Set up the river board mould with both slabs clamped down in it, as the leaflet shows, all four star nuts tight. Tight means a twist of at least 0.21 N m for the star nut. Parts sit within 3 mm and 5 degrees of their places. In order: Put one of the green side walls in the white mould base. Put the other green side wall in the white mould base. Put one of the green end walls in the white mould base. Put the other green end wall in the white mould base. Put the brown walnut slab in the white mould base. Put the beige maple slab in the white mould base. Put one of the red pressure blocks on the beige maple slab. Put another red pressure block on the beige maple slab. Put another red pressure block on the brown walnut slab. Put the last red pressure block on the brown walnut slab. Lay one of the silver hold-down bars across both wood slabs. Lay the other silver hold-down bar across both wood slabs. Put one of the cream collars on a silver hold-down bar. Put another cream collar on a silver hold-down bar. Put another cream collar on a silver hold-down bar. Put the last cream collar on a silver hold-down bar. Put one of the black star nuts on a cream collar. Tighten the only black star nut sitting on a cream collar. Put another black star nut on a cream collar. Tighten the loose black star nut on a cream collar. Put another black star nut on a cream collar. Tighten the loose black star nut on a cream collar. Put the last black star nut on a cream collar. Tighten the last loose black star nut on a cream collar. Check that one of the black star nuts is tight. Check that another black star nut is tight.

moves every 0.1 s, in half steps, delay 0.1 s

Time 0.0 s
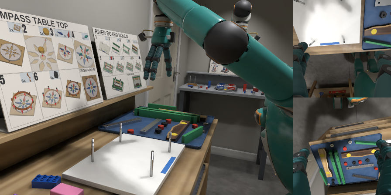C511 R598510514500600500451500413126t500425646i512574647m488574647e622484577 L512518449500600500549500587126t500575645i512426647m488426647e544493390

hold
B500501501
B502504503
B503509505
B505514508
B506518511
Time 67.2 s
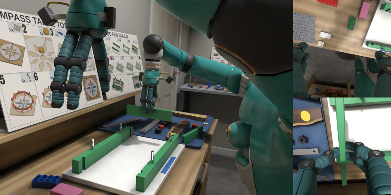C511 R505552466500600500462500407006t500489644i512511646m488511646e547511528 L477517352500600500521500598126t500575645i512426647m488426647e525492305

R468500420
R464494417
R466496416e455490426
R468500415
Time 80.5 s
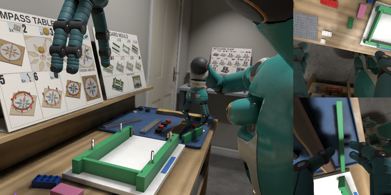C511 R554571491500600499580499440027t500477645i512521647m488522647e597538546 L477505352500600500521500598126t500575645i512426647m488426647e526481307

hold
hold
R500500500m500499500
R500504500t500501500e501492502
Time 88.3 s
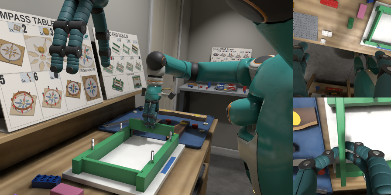C511 R509567469498600496464495407006t500488644i512511646m488511646e555521529 L477505352500600500521500598126t500575645i512426647m488426647e526481307

R501510502
R501510502
R501512502
R501510502
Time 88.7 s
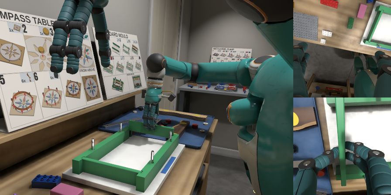C511 R509569469498600496464495407006t500488644i512511646m488511646e556522529 L477505351500600500521500598126t500575645i512426647m488426647e526481307

R501508502
R501508502
R499510503
R499510503
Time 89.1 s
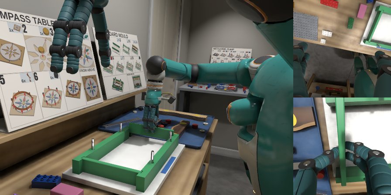C511 R509571469498600496464495407006t500488644i512511646m488511646e556523529 L477505351500600500521500598126t500575645i512426647m488426647e526481307

R499508503
R501508502
R501510502
R501510502
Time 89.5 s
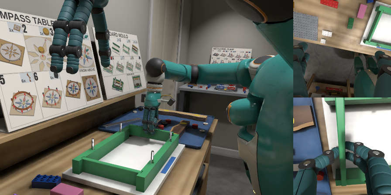C511 R509573469498600496464495407006t500488644i512511646m488511646e556524529 L477505351500600500521500598126t500575645i512426647m488426647e526481307

R501510502
R501510502
R502510504
R502510504
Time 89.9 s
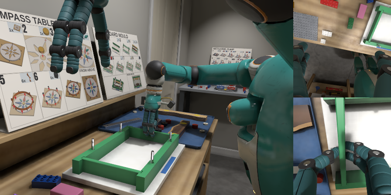C511 R509575469498600496464495407006t500488644i512511646m488511646e556525529 L477505351500600500521500598126t500575645i512426647m488426647e526481307

R500500500
R501496502
hold
hold
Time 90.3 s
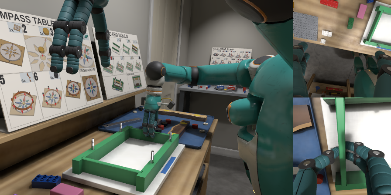C511 R509576469498600496464495407006t500489644i512511646m488511646e556526529 L477505351500600500521500598126t500575645i512426647m488426647e526481307

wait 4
R499500503
Rt500527484i500474486
R499502503
hold
R500502500
R500502500
hold
hold
Rt500519491i500483492m500483492
Rt500505498i500496498m500496498
Rt500499500i500501500m500501500
Rt500498500i500502500m500502500
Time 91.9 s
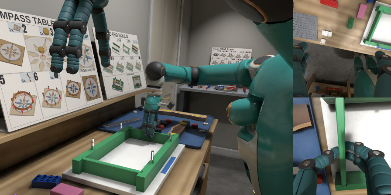C511 R508576469498600496464495407007t500488644i512511646m488511646e556526529 L477505352500600500521500598126t500575645i512426647m488426647e526481307

Rt500497500i500503500m500503500
Rt500495500i500506500m500506500
Rt500491500i500509500m500509500
R500500500t500493501i500507500m500507500
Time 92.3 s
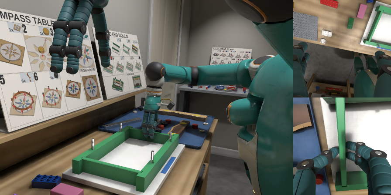C511 R508576469498600496464496407014t500485644i512515646m488515646e556526529 L477505352500600500521500598126t500575645i512426647m488426647e526481307

hold
Rt500498501
hold
hold
R500492500
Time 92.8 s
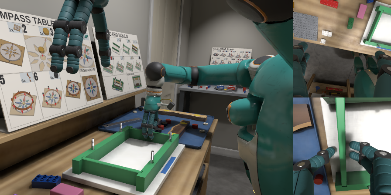C511 R508576469498600496464495407028t500477645i512522646m488522646e556526529 L477505352500600500521500598126t500575645i512426647m488426647e526481307

R502482499
R503464501502500499500
R504450503504502498500t500498500i500501500m500502500
R510440511502512499500
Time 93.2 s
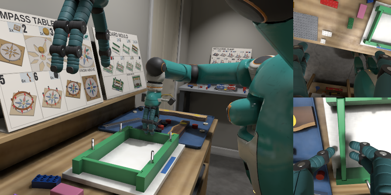C511 R509571469499600497464496407028t500477645i512522646m488522646e556524529 L477505352500600500521500598126t500575645i512426647m488426647e526481307

R518442522502522499500t500497500i500503500m500503500
R523464531502528499500
R524486533502532499500t500497500i500504500m500504500
R526494534502534499500t500497500
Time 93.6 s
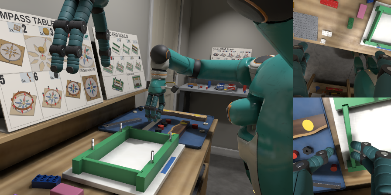C511 R513561474498600498448498415033t500474646i512524646m488525646e558518532 L477505352500600500521500598126t500575645i512426647m488426647e526481307

R526496534500534500500t500496500i500504500m500504500
R524498535499534498500
R523496536501534497500t500496500i500504500m500504500
R524498535502534499500
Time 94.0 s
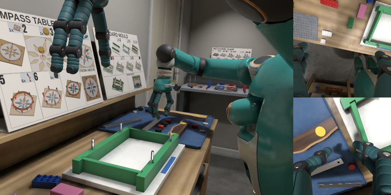C511 R519560482499600499427498431041t500470646i512528646m488529646e566516538 L477505352500600500521500598126t500575645i512426647m488426647e526481307

R526498534500534500500t500496500i500504500m500504500
R526496534499534498500
R526498534499534498500t500496500i500504500m500504500
R527498536500534500500
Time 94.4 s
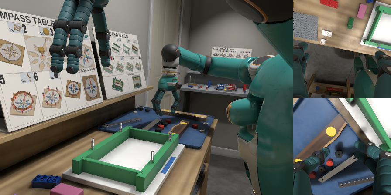C511 R524559490499600499412499453049t500467646i512532646m488532646e575513543 L477505352500600500521500598126t500575645i512426647m488426647e526481307

R527498536500534500500t500496500i500504500m500504500
R526500534500534500500
R524502533501534497500t500497500i500504500m500503500
R523502531501534497500
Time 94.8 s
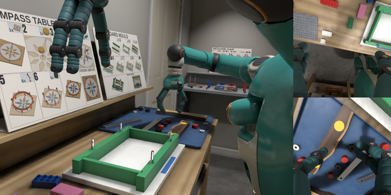C511 R530559498499600500402499478056t500463645i512536646m488536646e585510547 L477505352500600500521500598126t500575645i512426647m488426647e526481307

R523504531500534500500t500497500i500503500m500503500
R524508528500534500500
R522510525500534500500t500497500i500502500m500503500
R521512523500534500500
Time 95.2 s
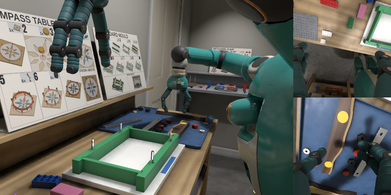C511 R535560504499600500400499504061t500460645i512538646m488538646e594506549 L477505352500600500521500598126t500575645i512426647m488426647e526481307

R518518522500534500500t500498500i500502500m500502500
R515528521500534500500
R515538521500532500500
R510548515500520500500
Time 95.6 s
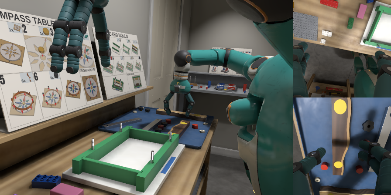C511 R539565509499600500405499530065t500458645i512540646m488540646e601503550 L477505352500600500521500598126t500575645i512426647m488426647e526481307

R505552506500508500500
R501540502
R500526500500500500500e496504500
hold
